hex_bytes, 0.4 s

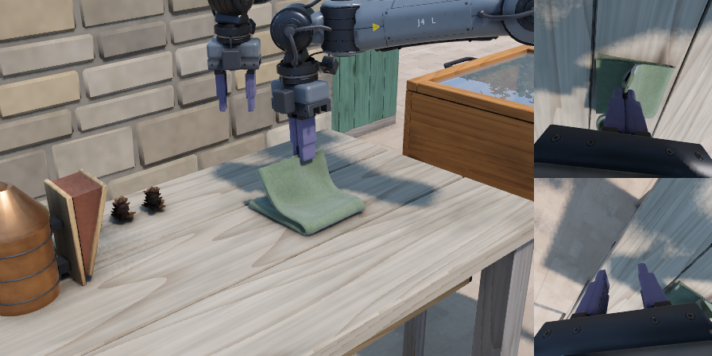R -70 398 1232, 0 100 0, 99 0 -10, 44. L 49 429 1050, 6 100 -7, 62 -9 -78, 5. Base. Camera 520, -1 41 91, 100 3 0

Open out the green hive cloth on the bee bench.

8008008008008008008917E0AC86758ED7FF802FFF800800800
